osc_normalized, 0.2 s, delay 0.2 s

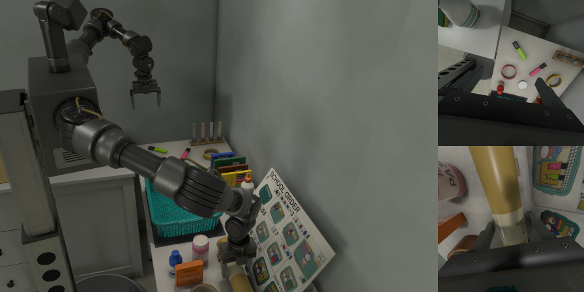R 453 -488 887, 0 0 -100, 99 -15 0, 72. L 401 380 1122, 0 0 -100, 100 -10 0, 110. Base. Camera 37 -1157 1820, 38 77 -51, 91 -42 4

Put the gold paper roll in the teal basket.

[0.000, 0.000, 0.000, 0.000, 0.000, 0.000, 0.29, 0.000, 0.000, 0.000, 0.000, 0.000, 0.000, -1.00, 0.000, 0.000, 0.000]
